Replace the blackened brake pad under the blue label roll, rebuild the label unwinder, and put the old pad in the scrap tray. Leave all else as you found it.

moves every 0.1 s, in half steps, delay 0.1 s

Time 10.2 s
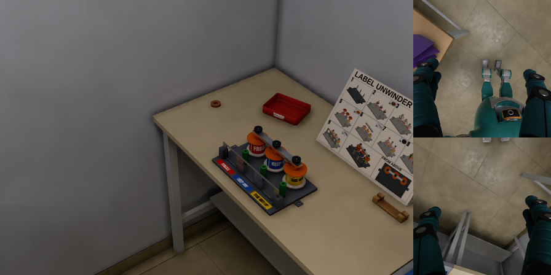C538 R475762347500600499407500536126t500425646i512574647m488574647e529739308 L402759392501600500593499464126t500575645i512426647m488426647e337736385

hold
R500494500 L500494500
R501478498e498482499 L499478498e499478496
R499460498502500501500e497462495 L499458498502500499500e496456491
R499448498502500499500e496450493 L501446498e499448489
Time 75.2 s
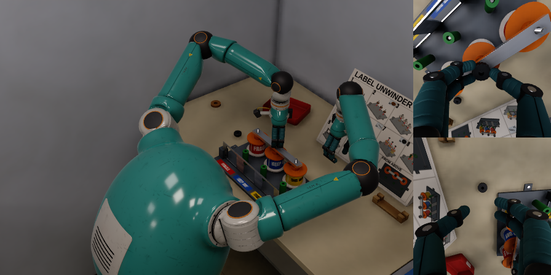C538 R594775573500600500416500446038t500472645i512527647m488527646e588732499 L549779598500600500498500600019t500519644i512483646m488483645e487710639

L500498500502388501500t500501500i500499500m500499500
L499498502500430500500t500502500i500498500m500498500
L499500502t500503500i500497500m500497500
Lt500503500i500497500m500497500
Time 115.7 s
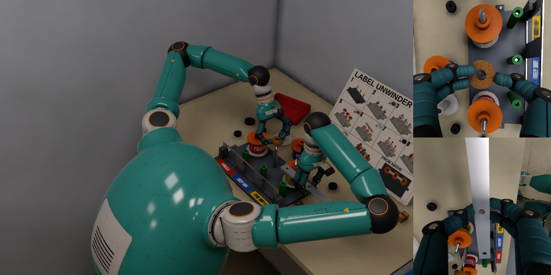C538 R565775536500600500417500445017t500482644i512516646m488516645e591731467 L549779598528591471414511450028t500525629i512484629m488475631e468727653

L498534499
L500536500
L501536498t500497500m500506497
L500536500e501510502
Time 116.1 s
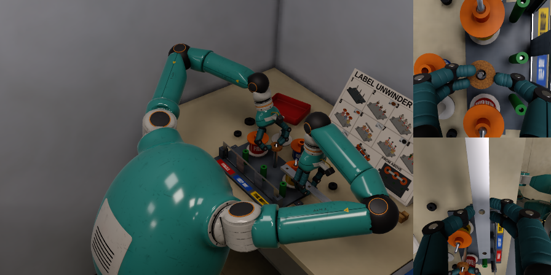C538 R565775536500600500417500445017t500482644i512516646m488516645e591731467 L549786598528592471414511450028t500525629i512484629m488475631e469730653

L500538500e501508502
L500544500e503512503
L498550499
L498552499
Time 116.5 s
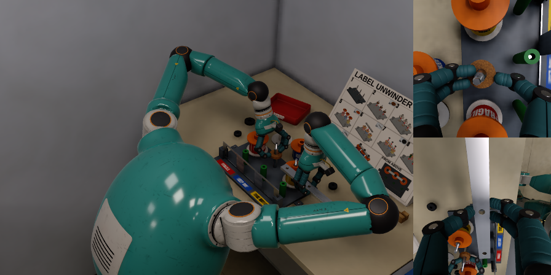C538 R565775536500600500417500445017t500482644i512516646m488516645e591731467 L549795598528592471414511450028t500525630i512484629m488476631e470732654

L500548500
L501538498t500495498i500501500m500507497
L498528499t500496499m500505498
L498514499t500499499m500502499
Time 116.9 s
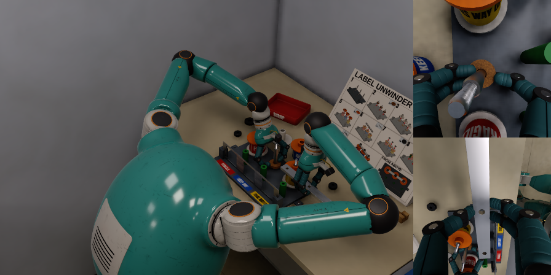C538 R565775536500600500417500445017t500482644i512516646m488516645e591731467 L549805598528592472414511450028t500525630i512484629m488476631e471737654

Lt500501500i500499500m500499500
Lt500503500i500497500m500498500
Lt500504500i500496500m500496500
L500500500t500505500i500495500m500495500
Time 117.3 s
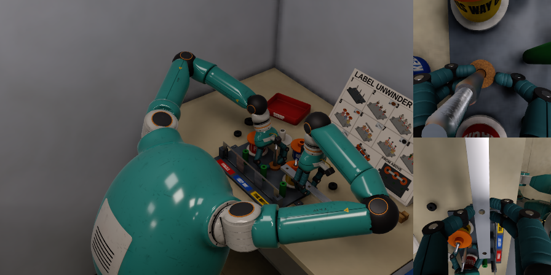C538 R565775536500600500417500445017t500482644i512516646m488516645e591731467 L549807598528592472414511450030t500526630i512483629m488474631e471738654

Lt500507500i500487501m500492503
Lt500505500m500496500
Lt500503499i500491501
hold
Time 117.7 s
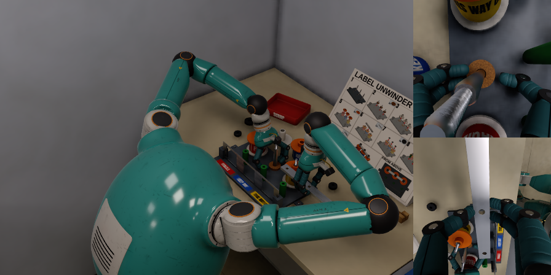C538 R565775536500600500417500445017t500482644i512516646m488516645e591731467 L549807598528592472414511450045t500533630i512472630m488468632e471738654

hold
L500472500
L500440500t500499500
Re500498500 L502412501e487460494
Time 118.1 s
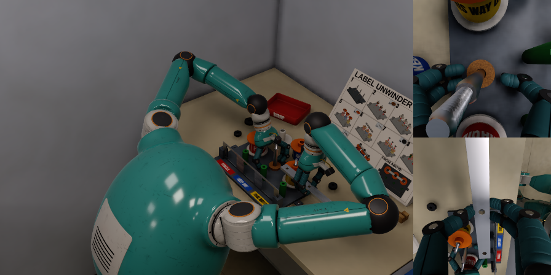C538 R565775536500600500417500445017t500482644i512516646m488516645e591731467 L549805598528592472414511450048t500534629i512469631m488468631e471737654

L502398501e488452492
L501390502
L501390504
L503412511500498500500
